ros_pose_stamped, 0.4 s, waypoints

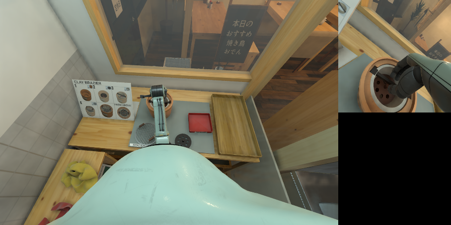R 687 3 147, 0 -1 -100, 99 -16 0, 23, tips 20 35 148, 30 77 150, 8 78 149, -13 48 80. Camera 100 -7 876, 55 -6 -84, -10 -99 0
pose: {position: {x: 0.6866, y: 0.0034, z: 0.1472}, orientation: {x: 0.761, y: 0.648, z: -0.002, w: 0.002}}
gripper: {position: 0.0232}
thumb: {thumb_x: 0.0196, thumb_y: 0.0353, thumb_z: 0.1484}
index: {index_x: 0.0304, index_y: 0.0772, index_z: 0.1498}
middle: {middle_x: 0.0081, middle_y: 0.0781, middle_z: 0.1494}
ring: {ring_x: -0.0135, ring_y: 0.0480, ring_z: 0.0795}

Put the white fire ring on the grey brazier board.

pose: {position: {x: 0.6868, y: 0.0034, z: 0.1350}, orientation: {x: 0.761, y: 0.648, z: -0.001, w: 0.003}}
gripper: {position: 0.0160}
thumb: {thumb_x: 0.0197, thumb_y: 0.0383, thumb_z: 0.1478}
index: {index_x: 0.0304, index_y: 0.0752, index_z: 0.1492}
middle: {middle_x: 0.0081, middle_y: 0.0766, middle_z: 0.1489}
ring: {ring_x: -0.0135, ring_y: 0.0479, ring_z: 0.0785}
